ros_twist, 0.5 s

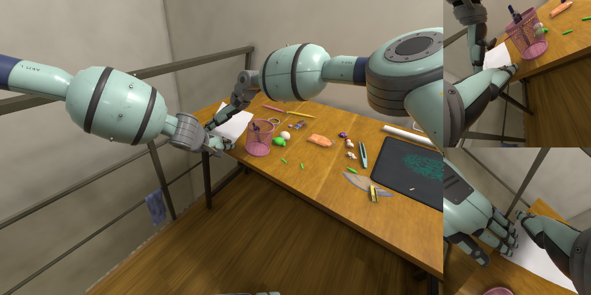R 645 -45 752, -16 -15 -98, 55 81 -21, 30, tips 55 104 74, 27 143 97, 4 155 100, -18 144 97. L 546 0 724, 4 -2 -100, -89 45 -5, 30, tips 55 -104 74, 27 -144 97, 4 -153 102, -18 -145 97. Camera 129 -4 1124, 78 -3 -62, -4 -100 0

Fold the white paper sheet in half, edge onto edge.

right_twist: {linear: {x: 0.025, y: -0.013, z: 0.075}, angular: {x: 0.04, y: -0.03, z: -0.05}}
right_gripper: {position: 0.027}
right_thumb: {thumb_x: 0.000, thumb_y: 0.000, thumb_z: 0.000}
right_index: {index_x: 0.000, index_y: 0.000, index_z: 0.000}
right_middle: {middle_x: 0.003, middle_y: 0.009, middle_z: -0.010}
right_ring: {ring_x: 0.000, ring_y: 0.000, ring_z: 0.000}
left_twist: {linear: {x: 0.000, y: 0.000, z: 0.000}, angular: {x: 0.00, y: 0.00, z: 0.00}}
left_gripper: {position: 0.015}
left_thumb: {thumb_x: 0.000, thumb_y: 0.000, thumb_z: 0.000}
left_index: {index_x: 0.000, index_y: 0.000, index_z: 0.000}
left_middle: {middle_x: 0.001, middle_y: 0.003, middle_z: 0.000}
left_ring: {ring_x: 0.000, ring_y: 0.000, ring_z: 0.000}
